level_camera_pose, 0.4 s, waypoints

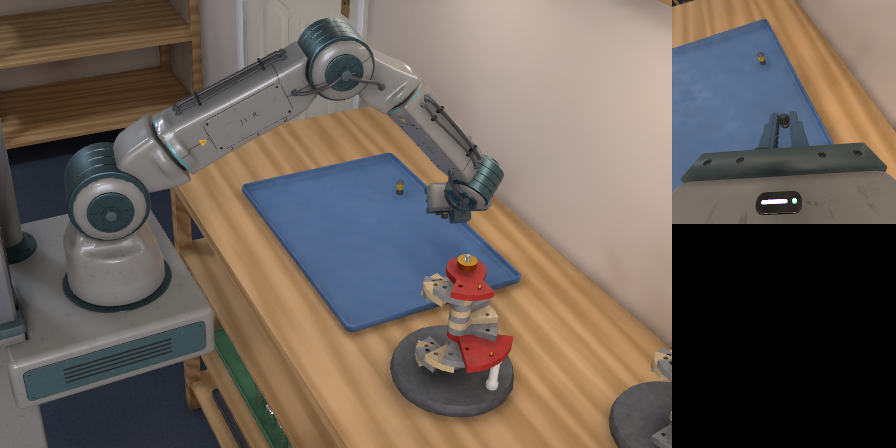R 241 943 1466, -10 71 70, 99 0 14, 15. Base. Camera 1024, 2 56 83, 100 -3 0
R560736616490571570599500514015 B500500500

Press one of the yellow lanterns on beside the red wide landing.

R562708587490571570599500514000
